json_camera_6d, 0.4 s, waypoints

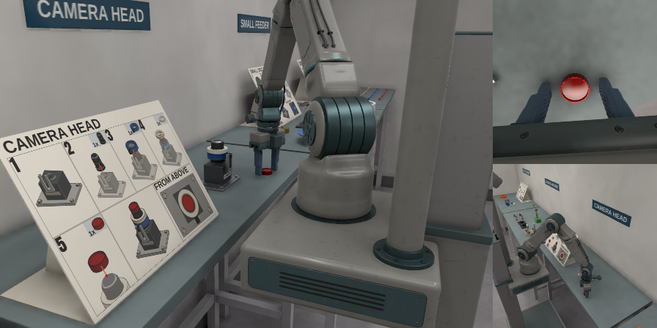R 62 15 1275, -2 95 30, 72 -19 66, 60. Base. Camera 409, 1 -95 -30
{"arm": {"position": [0.062, 0.015, 1.275], "rotation": [-0.692, -0.228, 0.685, 0.722, -0.195, 0.664], "gripper": 0.060}, "base": [0.000, 0.000, 0.000]}

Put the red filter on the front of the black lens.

{"arm": {"position": [0.063, 0.017, 1.276], "rotation": [-0.689, -0.229, 0.688, 0.725, -0.192, 0.662], "gripper": 0.000}, "base": [0.000, 0.000, 0.001]}
